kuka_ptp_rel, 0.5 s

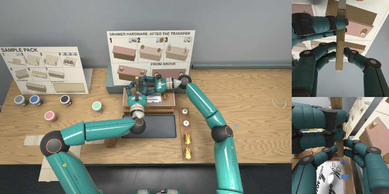R joints 109 35 -51 54 138 -57 23, 662 118 183, -1 98 -20, 100 1 0, 8, tips 0 -13 143, 12 12 144, -12 12 145. L joints 145 66 -103 121 -151 77 -165, 658 122 235, 98 3 -20, -3 100 1, 10, tips 0 13 144, 12 -14 146, -12 -14 146. Torso joints 333. Base. Camera 248 78 956, 42 0 -91, 0 -100 0

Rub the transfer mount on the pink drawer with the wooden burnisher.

R: PTP_REL {A1 -0.35, A2 -0.68, A3 0.13, A4 -0.89, A5 -0.14, A6 -0.18, A7 -0.76}
R: GRIP(0.0)
R: SET_middle({middle_x 0.0, middle_y -1.1, middle_z 0.0})
L: PTP_REL {A1 -0.77, A2 0.03, A3 -0.32, A4 0.07, A5 -0.97, A6 -0.12, A7 0.54}
L: GRIP(0.0)
